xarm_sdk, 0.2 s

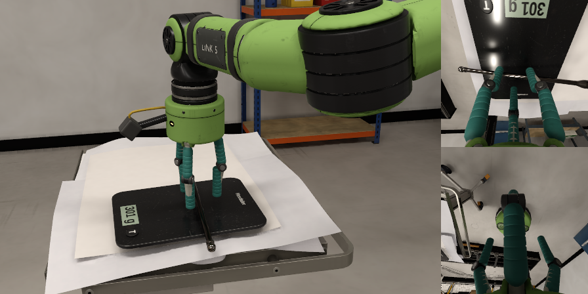R 516 -329 995, 0 0 -100, 0 -100 0, 102. L 482 365 844, 5 -3 -100, 98 -20 5, 46. Camera 61 883 1150, 55 -76 -33, -81 -58 -2
right.set_servo_cartesian([516.1, -329.0, 994.8, -180.0, 0.1, -0.1])
right.set_gripper_position(850)
left.set_servo_cartesian([481.9, 364.9, 844.2, 176.9, 1.4, 78.4])
left.set_gripper_position(387)

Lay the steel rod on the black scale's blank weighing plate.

right.set_servo_cartesian([515.9, -329.2, 994.9, -179.9, 0.1, -0.1])
left.set_servo_cartesian([479.7, 366.1, 899.0, 177.0, 1.5, 78.4])
